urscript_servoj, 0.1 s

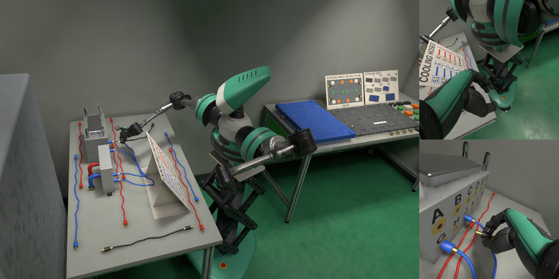R joints 13 78 -26 101 27 -90 131, 416 -592 934, 26 -23 -94, -25 -95 16, 13, tips 14 33 124, 24 60 125, 6 62 125, -10 43 56, -22 42 51. L joints -2 132 0 117 -20 88 94, 254 290 1143, -35 20 -92, 32 94 9, 29, tips 15 -25 124, 24 -69 125, 7 -68 125, -10 -40 66, -21 -39 60. Torso joints 320. Base. Camera 977 1015 2093, -51 -65 -56, -82 57 8
servoj([0.2339, 1.3666, -0.4584, 1.7565, 0.4784, -1.5788, 2.2907]) # right
rq_move(220) # right
set_thumb([0.014, 0.033, 0.124]) # right
set_index([0.024, 0.060, 0.125]) # right
set_middle([0.006, 0.062, 0.125]) # right
set_ring([-0.010, 0.043, 0.056]) # right
set_little([-0.022, 0.042, 0.051]) # right
servoj([-0.0323, 2.2977, 0.0006, 2.0499, -0.3505, 1.5374, 1.6461]) # left
rq_move(179) # left
set_thumb([0.015, -0.025, 0.124]) # left
set_index([0.024, -0.069, 0.125]) # left
set_middle([0.007, -0.068, 0.125]) # left
set_ring([-0.010, -0.040, 0.066]) # left
set_little([-0.021, -0.039, 0.060]) # left
set_torso([0.320])
set_base([0.000, 0.000, 0.0000])

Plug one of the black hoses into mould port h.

servoj([0.2700, 1.2965, -0.4739, 1.7063, 0.4205, -1.5971, 2.2708]) # right
rq_move(255) # right
set_thumb([0.017, 0.051, 0.118]) # right
set_index([0.022, 0.050, 0.122]) # right
set_middle([0.005, 0.053, 0.122]) # right
set_little([-0.021, 0.041, 0.051]) # right
servoj([-0.0312, 2.2978, -0.0006, 2.0510, -0.3510, 1.5375, 1.6462]) # left
rq_move(177) # left
set_middle([0.007, -0.069, 0.125]) # left
set_little([-0.021, -0.040, 0.059]) # left
set_base([0.000, 0.000, 0.0002])
